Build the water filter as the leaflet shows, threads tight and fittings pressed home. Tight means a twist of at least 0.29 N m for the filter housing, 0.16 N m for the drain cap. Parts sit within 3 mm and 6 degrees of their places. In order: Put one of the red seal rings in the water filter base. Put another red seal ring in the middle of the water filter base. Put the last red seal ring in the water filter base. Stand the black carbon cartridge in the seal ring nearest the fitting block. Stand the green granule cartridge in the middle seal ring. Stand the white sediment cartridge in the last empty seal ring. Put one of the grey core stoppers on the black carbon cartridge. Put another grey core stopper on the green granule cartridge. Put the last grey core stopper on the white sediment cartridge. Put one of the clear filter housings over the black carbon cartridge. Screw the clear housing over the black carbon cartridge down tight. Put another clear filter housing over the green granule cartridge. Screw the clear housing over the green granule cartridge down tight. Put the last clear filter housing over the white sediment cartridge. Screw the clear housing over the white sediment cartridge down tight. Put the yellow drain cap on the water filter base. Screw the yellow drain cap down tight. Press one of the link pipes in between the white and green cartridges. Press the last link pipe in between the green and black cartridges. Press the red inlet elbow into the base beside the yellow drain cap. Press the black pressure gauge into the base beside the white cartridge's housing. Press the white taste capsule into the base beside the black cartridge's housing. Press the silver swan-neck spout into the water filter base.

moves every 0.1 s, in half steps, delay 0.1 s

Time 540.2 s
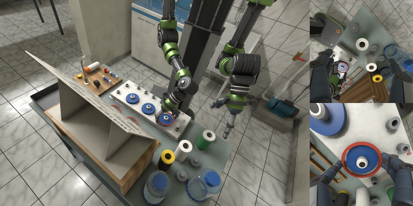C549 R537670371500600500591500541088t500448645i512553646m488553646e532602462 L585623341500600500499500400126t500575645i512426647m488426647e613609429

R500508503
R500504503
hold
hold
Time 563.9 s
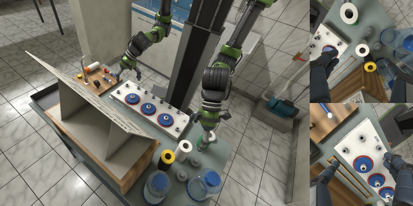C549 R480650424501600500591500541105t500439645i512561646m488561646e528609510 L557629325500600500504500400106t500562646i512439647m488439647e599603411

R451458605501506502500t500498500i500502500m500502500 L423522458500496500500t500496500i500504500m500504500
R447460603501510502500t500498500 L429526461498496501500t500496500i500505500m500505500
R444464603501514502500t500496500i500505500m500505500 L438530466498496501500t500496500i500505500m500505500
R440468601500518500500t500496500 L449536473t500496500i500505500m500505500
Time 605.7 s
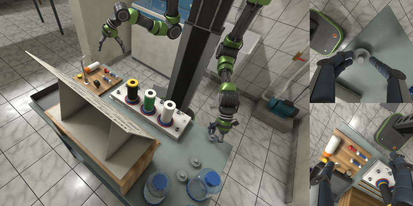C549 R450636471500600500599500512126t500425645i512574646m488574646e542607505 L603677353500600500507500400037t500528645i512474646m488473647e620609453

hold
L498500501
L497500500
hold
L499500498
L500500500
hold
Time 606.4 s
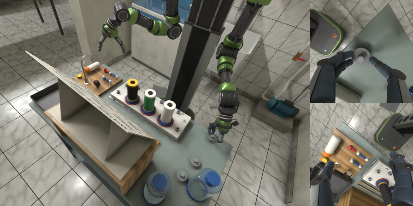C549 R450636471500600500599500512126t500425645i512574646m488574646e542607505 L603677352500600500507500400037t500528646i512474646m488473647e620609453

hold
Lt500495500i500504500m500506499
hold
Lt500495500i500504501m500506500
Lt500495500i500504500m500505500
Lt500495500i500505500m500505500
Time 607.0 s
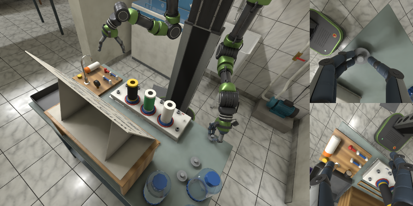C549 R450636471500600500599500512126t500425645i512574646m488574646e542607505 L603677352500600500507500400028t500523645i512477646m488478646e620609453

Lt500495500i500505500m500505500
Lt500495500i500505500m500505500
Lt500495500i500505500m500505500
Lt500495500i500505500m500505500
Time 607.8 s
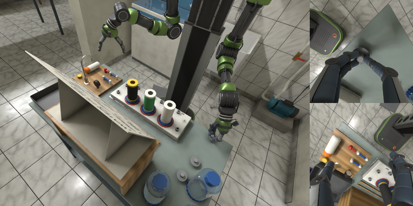C549 R450636471500600500599500512126t500425645i512574646m488574646e542607505 L603677352500600500507500400010t500514646i512486647m488488647e620609453

Lt500491497i500504498m500505498
Li500505498
Li500506497m500505498
hold
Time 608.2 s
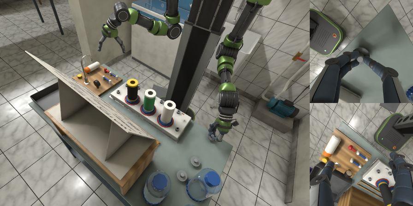C549 R450636471500600500599500512126t500425645i512574646m488574646e542607505 L603677352500600500507500400008t500512645i512486647m488488646e620609453

hold
L501492502i500506498
L501482502
L501464502
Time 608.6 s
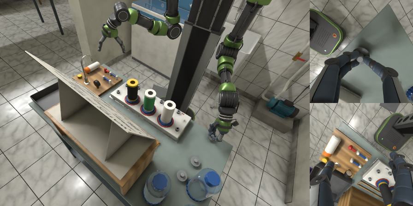C549 R450636471500600500599500512126t500425645i512574646m488574646e542607505 L603677352500600500507500400008t500512645i512487646m488489646e620609453

L498446504
L490432506
L477422510
L458416516
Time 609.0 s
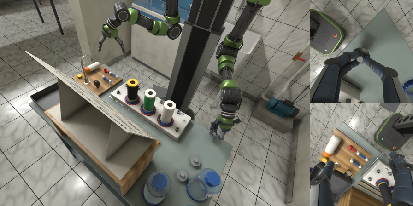C549 R450636471500600500599500512126t500425645i512574646m488574646e542607505 L603670353500600500507500400008t500512645i512486646m488489646e621609454

L442410522
L427408526
L419404529
L416404531
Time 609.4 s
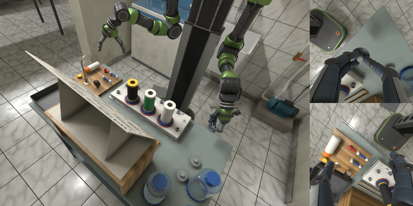C549 R450636471500600500599500512126t500425645i512574646m488574646e542607505 L595657355500600500507500400008t500512645i512486646m488489646e623608454

L416404531
L414408533
L410414534
L405428541
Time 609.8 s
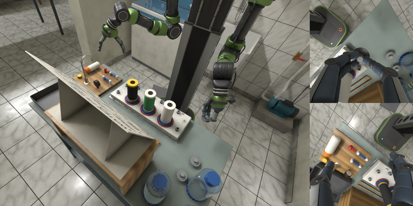C549 R450636471500600500599500512126t500425645i512574646m488574646e542607505 L581642360500600499507499400008t500512645i512486646m488489646e623609449

L399444546
L395462553
L390478557
L387486559
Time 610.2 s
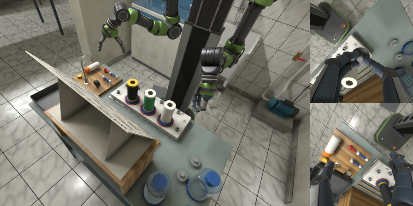C549 R449636471500600500599500512126t500425645i512574646m488574646e542607505 L566632366500600500507500400008t500512645i512486646m488489646e619610442

L386490561
L384492562
L384494562
L384494562
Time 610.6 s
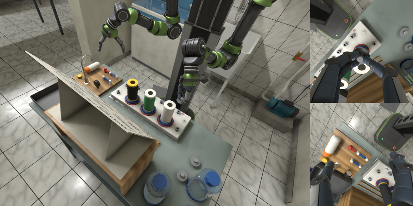C549 R449636471500600500599500512126t500425645i512574646m488574646e542607505 L548631375500600500507500400008t500512645i512486646m488489646e613609437

L384494562
L386492561
L384492562
L386492561
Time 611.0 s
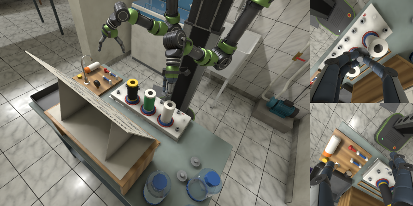C549 R449636471500600500599500512126t500425645i512574646m488574646e542607505 L529630385500600500507500400008t500512645i512486646m488489646e601608433

L386492561
L386492561
L386492561
L386492561
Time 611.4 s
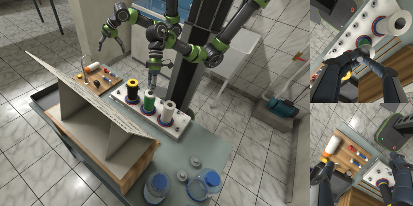C549 R449636471500600500599500512126t500425645i512574646m488574646e542607505 L511629394500600500507500400008t500512645i512486646m488489646e588604432

L390494559
L410502549
L432512538
L462518523
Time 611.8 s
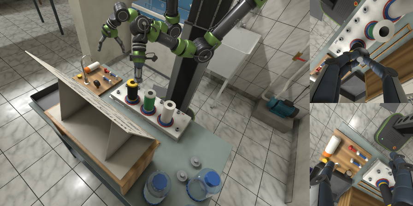C549 R449636471500600500599500512126t500425645i512574646m488574646e542607505 L493629403500600500507500400008t500512645i512487646m488489646e574598433

L482520510
hold
hold
hold
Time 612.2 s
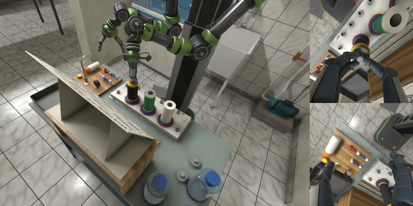C549 R449636471500600500599500512126t500425645i512574646m488574646e542607505 L488632406500600500507500400008t500512645i512487646m488489646e570597434

hold
hold
L503506503
L505512503
L505516503
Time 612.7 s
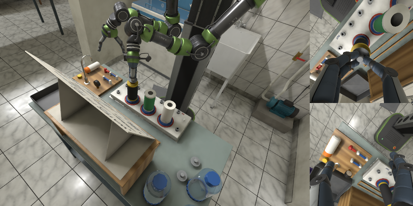C549 R449636471500600500599500512126t500425645i512574646m488574646e542607505 L488632406500600500507500400008t500512645i512487646m488489646e570597434

L505518503
L504518502
L504518502
L503514500
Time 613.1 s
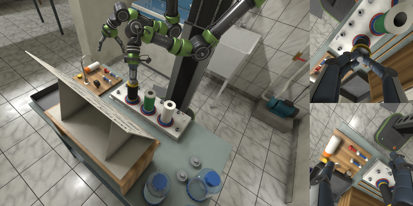C549 R449636471500600500599500512126t500425645i512574646m488574646e542607505 L488635406500600500507500400007t500512645i512487646m488489646e571597434

L503512500
hold
hold
hold
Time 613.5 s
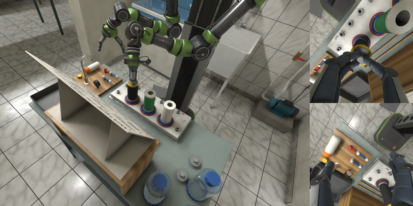C549 R449636471500600500599500512126t500425645i512574646m488574646e542607505 L488636406499600500507500400007t500512645i512487646m488489646e571597434

L504502502
L505498503t500496499i500505499m500504499
L505496503t500499500i500502500m500501500
Lt500501500i500499500m500499500
L504498502t500502500i500498500m500498500
Lt500503500i500496500m500496500
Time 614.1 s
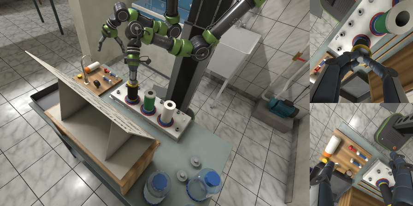C549 R449636471500600500599500512126t500425645i512574646m488574646e542607505 L488636406500600500507500400009t500514646i512486647m488488646e571597434

Lt500504500i500495500m500495500
Lt500513500i500488500m500487500
Li500491500
Lt500508500
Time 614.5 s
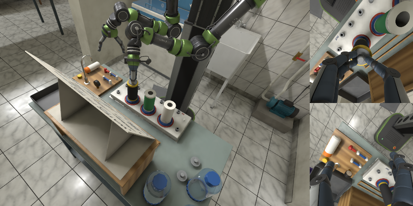C549 R449636471500600500599500512126t500425645i512574646m488574646e542607505 L488636406500600500507500400021t500519646i512480647m488482646e572597434

hold
hold
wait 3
L503486500
L504472499
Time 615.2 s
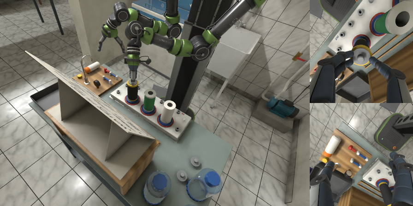C549 R449636471500600500599500512126t500425645i512574646m488574646e542607505 L488636406500600500507500400036t500527646i512474647m488474646e571597434

L513458491
L526452478
L550464456
L572480437
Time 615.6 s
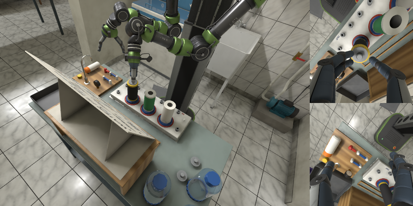C549 R449636471500600500599500512126t500425645i512574646m488574646e542607505 L490631405500600500507500400036t500527646i512474647m488474646e572597434

L589494422
L596498416
L599500413
L599502413
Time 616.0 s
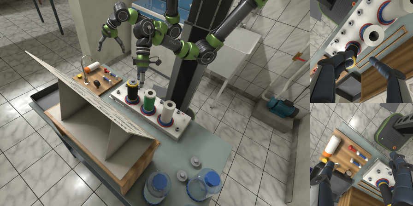C549 R449636471500600500599500512126t500425645i512574646m488574646e542607505 L501629394499600500507500400036t500527646i512474647m488474646e580601431

L598502411
L599502410
L598502409
L598502411
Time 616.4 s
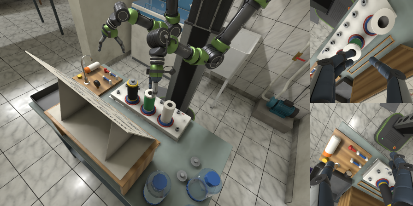C549 R449636471500600500599500512126t500425645i512574646m488574646e542607505 L516629380499600500507500400036t500527646i512474647m488474646e590605428

L598502411
L599502413
L599500413
L599502413
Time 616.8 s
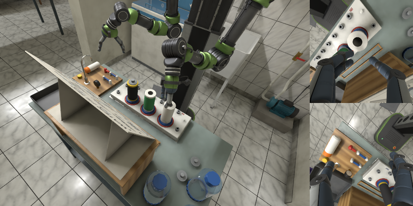C549 R449636471500600500599500512126t500425645i512574646m488574646e542607505 L531630366499600501507501400036t500527646i512474647m488474646e597606427

L599504413
L598510411
L592520414
L585534415
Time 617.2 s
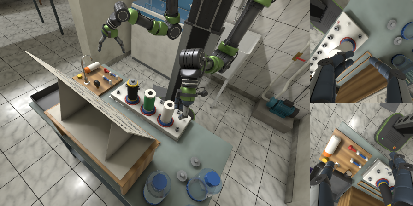C549 R449636471500600500599500512126t500425645i512574646m488574646e542607505 L546630352499600501507501400036t500527646i512474647m488474646e602607425

L576550417
L571562417
L566572418
L563576418
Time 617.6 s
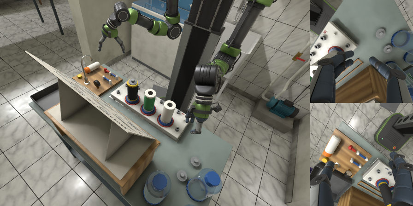C549 R449636471500600500599500512126t500425645i512574646m488574646e542607505 L559637338500600501507501400036t500527646i512474647m488474646e605607423

L562578419
L559578422
L550578435
L537578449
